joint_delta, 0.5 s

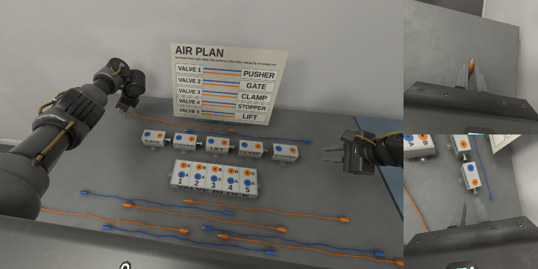R joints 86 72 -100 127 -50 -17 -132, 470 -346 163, 42 28 -86, 91 -9 41, 22. L joints 62 20 -43 32 -66 -79 -21, 663 458 57, 3 59 -81, 100 -5 0, 11. Torso joints 805. Base. Camera 123 9 671, 59 8 -81, 14 -99 0

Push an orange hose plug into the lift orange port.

R499500500500501499500500 L495658443552537586408489 B500500500
